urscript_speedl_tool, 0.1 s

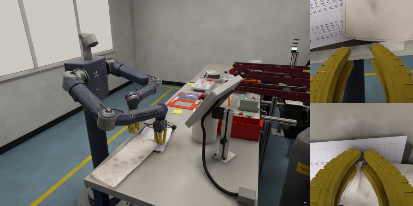R 19 785 1206, 0 100 0, -47 0 -88, 3. L -159 745 1300, 0 100 0, -42 0 -91, 35. Camera 1661, -1 38 92, 100 3 0

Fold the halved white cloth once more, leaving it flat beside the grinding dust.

speedl(in_tool([0.000, 0.000, 0.000, 0.00, 0.00, 0.00]), a=5) # right
rq_move(243) # right
speedl(in_tool([0.054, -0.072, 0.041, 0.00, 0.01, 0.44]), a=5) # left
rq_move(180) # left
